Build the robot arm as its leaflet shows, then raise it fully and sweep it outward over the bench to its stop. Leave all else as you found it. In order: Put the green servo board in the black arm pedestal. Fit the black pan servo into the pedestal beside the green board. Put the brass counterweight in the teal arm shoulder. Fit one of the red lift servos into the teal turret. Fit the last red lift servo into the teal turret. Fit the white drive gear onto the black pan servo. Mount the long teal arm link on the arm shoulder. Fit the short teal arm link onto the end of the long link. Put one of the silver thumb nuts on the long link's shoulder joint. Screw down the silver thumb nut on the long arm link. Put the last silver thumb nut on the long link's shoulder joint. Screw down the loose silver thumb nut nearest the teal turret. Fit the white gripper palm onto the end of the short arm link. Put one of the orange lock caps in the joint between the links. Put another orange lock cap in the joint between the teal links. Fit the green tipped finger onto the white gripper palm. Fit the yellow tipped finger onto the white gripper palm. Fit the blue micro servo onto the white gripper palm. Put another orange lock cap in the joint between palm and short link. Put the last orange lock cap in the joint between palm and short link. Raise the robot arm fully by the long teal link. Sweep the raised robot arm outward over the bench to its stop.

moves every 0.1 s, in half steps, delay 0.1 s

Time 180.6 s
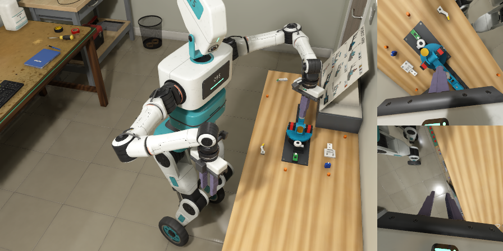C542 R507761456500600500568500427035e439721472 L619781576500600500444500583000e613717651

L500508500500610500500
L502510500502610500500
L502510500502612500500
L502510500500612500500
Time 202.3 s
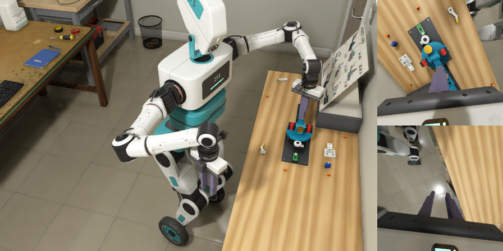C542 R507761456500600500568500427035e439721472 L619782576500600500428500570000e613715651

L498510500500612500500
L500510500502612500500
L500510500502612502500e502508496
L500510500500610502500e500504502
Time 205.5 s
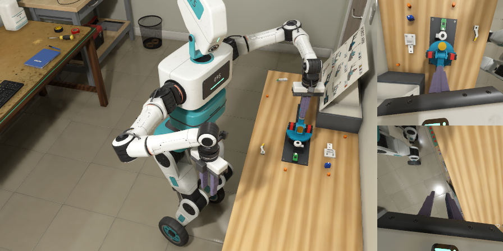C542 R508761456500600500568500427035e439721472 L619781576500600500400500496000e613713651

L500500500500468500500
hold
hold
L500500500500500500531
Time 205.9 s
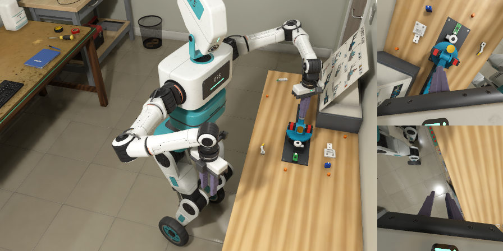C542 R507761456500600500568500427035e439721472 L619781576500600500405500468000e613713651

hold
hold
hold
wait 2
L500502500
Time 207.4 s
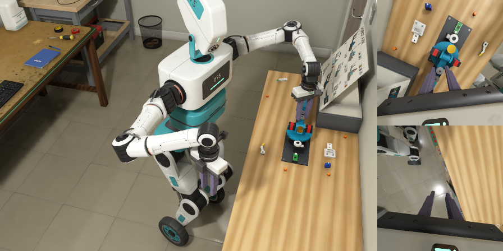C542 R507761456500600500568500427035e439721472 L619785576500600500405500468031e613714651

hold
hold
hold
L500500500500506500500
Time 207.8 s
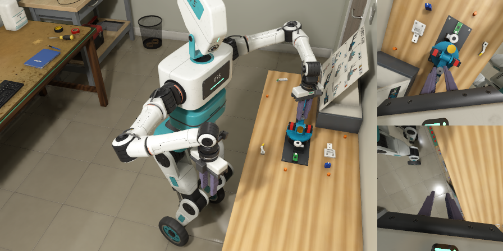C542 R507761456500600500568500427035e439721472 L619785576500600500405500468022e613714651

L500500500500528500500
L500500500500556500500
L500500500500580500500e500502502
L500500500500594500500
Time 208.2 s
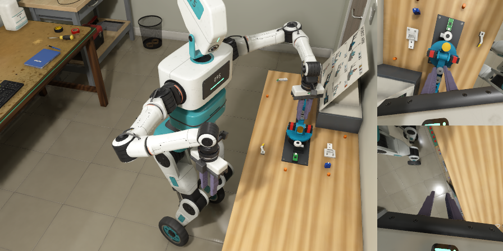C542 R507761456500600500568500427035e439721472 L619785576500600500400500498022e613715651

L500500500500600500500
L500500500500600500500e500502502
L500500500500582500500
L500500500500562500500
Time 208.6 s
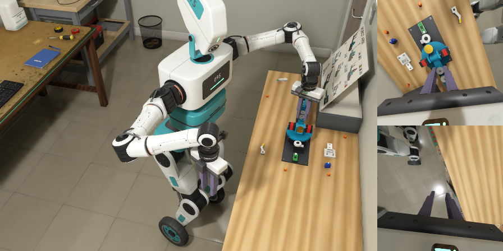C542 R507761456500600500568500427035e439721472 L619785576500600500423500563024e613716651

L500500500500536500500
hold
hold
L500500500500500500515
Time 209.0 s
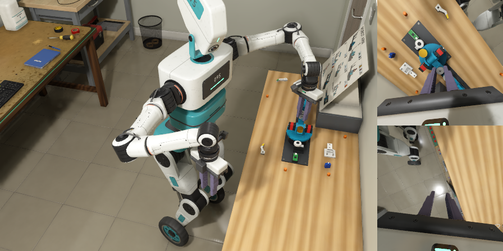C542 R507761456500600500568500427035e439721472 L619785576500600500438500578024e613716651

L500500500500500500508
hold
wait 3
L500498500
L500488500
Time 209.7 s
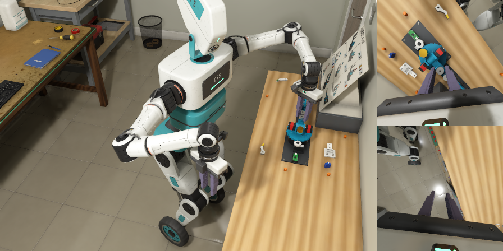C542 R507761456500600500568500427035e439721472 L619785576500600500438500578032e613716651

L504476498
L517468490500492500500
L533468476500482500500
L554486458500468500500
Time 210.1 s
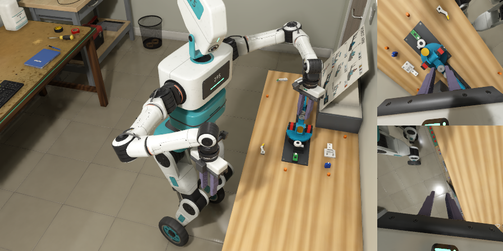C542 R507761456500600500568500427035e439721472 L621780575500600500436500577032e613714650

L572510443500456500500
L582530442500452500500
L584544444500454498500
L575554449500458498500
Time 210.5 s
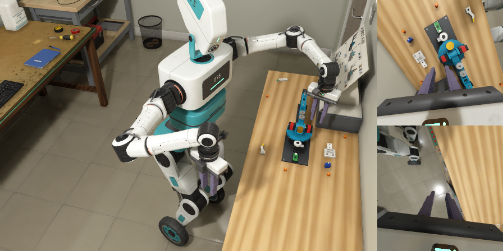C542 R507761456500600500568500427035e439721472 L635781565499600500416499555032e614715637

L563562455500462498500
L546564467500474496500
L532562480498486496500
L517552492
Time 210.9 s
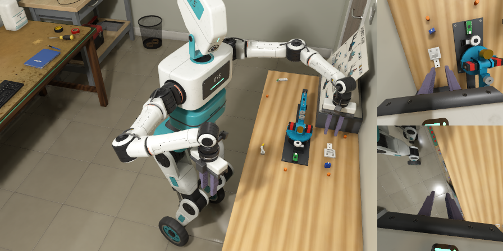C542 R508761456500600500568500427035e439721472 L649793555499600501405499531032e612723620

L508540497500498498500
L502526498
L500514498
L500506500
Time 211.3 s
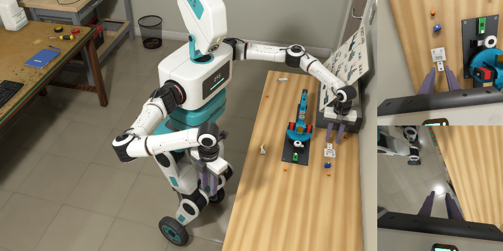C542 R508761456500600500568500427035e439721472 L651802554500600500404499528032e612727618

hold
hold
hold
L498514500500498500508
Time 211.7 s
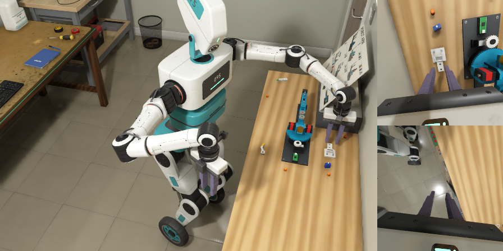C542 R507761456500600500568500427035e439721472 L651803554500600500404500528032e612728618

Re502500500 L498528500500496500500e500504502
L498532500500496500500
L498528498
L500522500
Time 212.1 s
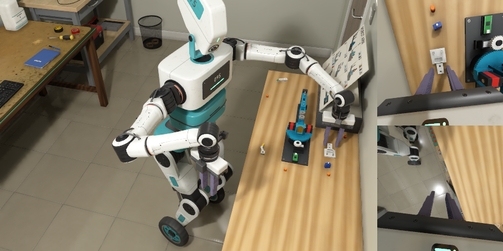C542 R508761456500600500568500427035e439721472 L650808554500600500403500526040e612729618

L502514500
L500506500
hold
hold
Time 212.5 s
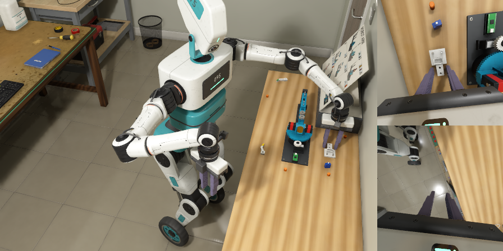C542 R507761456500600500568500427035e439721472 L650811554500600500403500526040e611731617

L500500500500500500460
hold
hold
hold
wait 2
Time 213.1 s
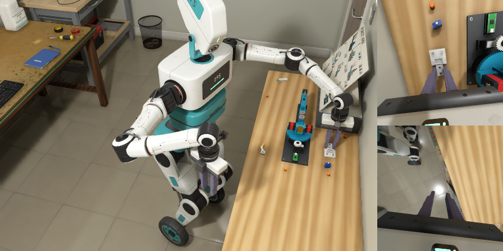C542 R507761456500600500568500427035e439721472 L650811554500600500403500526021e612731617

L500498500
L500488502
L500474502
L500466500
L500466498
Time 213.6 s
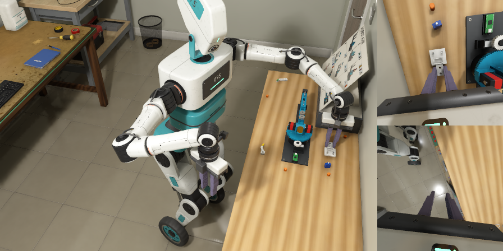C542 R507761456500600500568500427035e439721472 L650809554500600500403500526021e612729618

L500474500
L500484500
hold
hold
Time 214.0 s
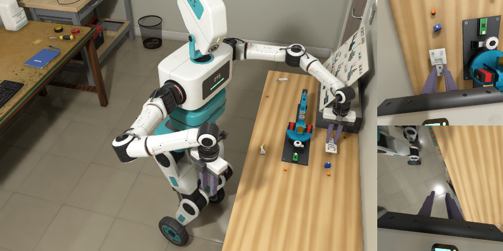C542 R507761456500600500568500427035e439721472 L650803554500600500403500526021e612726618

hold
L500488500
L498472502
L491454507500496500500
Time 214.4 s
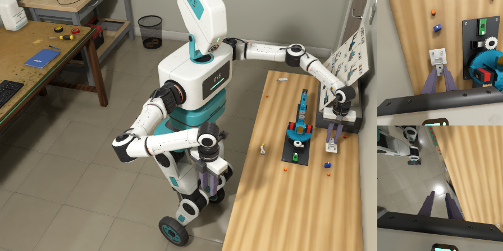C542 R508761456500600500568500427035e439721472 L650802554500600500403500526021e612726618

L481440512500488500500
L468432524500462500500
L457432533500434502500
L456444539500420502500
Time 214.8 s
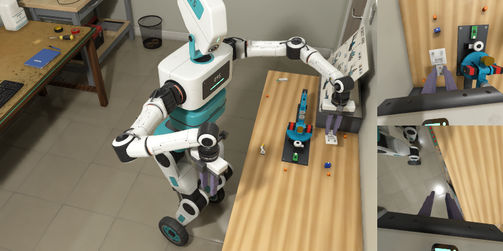C542 R508761456500600500568500427035e439721472 L646790557501600500401501512021e613719625

L461456543500416502500
L463464546500414502500
L463468548500414502500e496472557
L466472554500414502500
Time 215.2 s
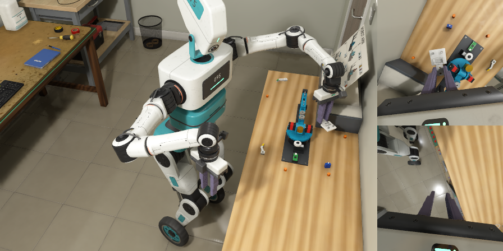C542 R508761456500600500568500427035e439721472 L638779566501600499412500452021e613713638

L470474558500414502500
L473476561500414502500
L477480563502414502500
L483484562502414502500
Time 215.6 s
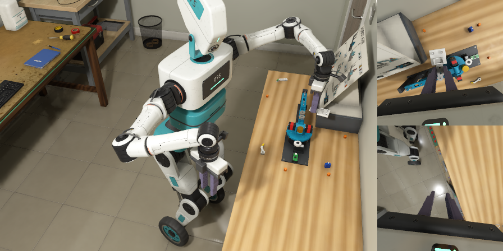C542 R508761456500600500568500427035e439721472 L631773579501600499460499409021e611708652

L487486564500414502500e485494558
L491490565500414500500e482496556
L493492563502414500500
L499496563502414502500
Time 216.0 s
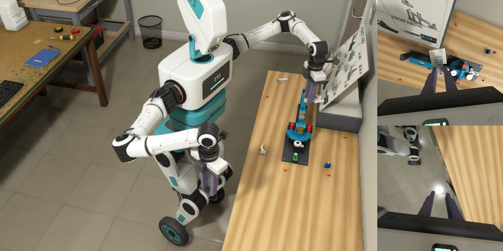C542 R507761456500600500568500427035e439721472 L627770593501600499524499403021e608708666

L505500562500414502500
L509502559500414500500
L513506557502418500500
L516514555502432500500
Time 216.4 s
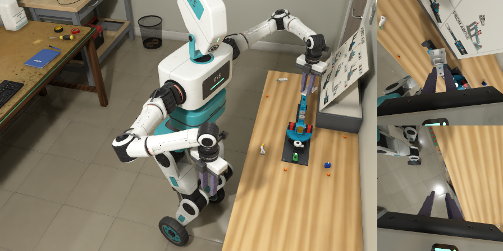C542 R508761456500600500568500427035e439721472 L628770606501600499578499437021e604711677

L518522550500452500500
L514528537500474500500
L508530519
L503524506e496500504
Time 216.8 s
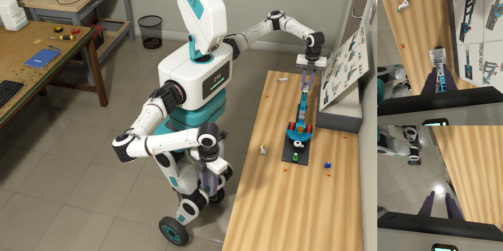C542 R508761456500600500568500427035e439721472 L631774617500600500596500471021e600716685

L500516502
hold
L500502500
hold
